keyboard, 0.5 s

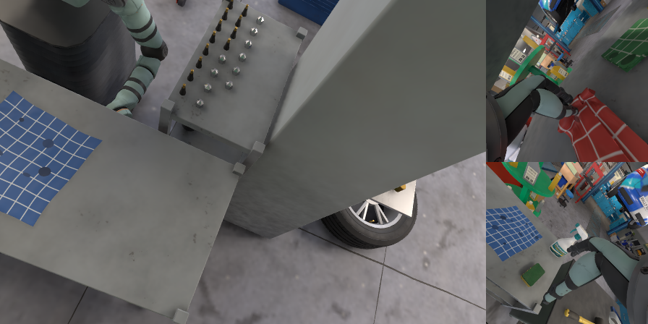R -466 565 566, 0 100 0, -34 0 -94, 81, tips 13 -10 103, 18 89 104, 3 90 105. L -179 1158 389, -5 94 -34, 28 34 90, 1, tips 13 -30 106, 19 -43 106, 3 -42 107. Camera 1765, 25 90 36, 96 -27 0

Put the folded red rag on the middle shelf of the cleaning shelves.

L> a28 f6 s76 i1 l1 x1
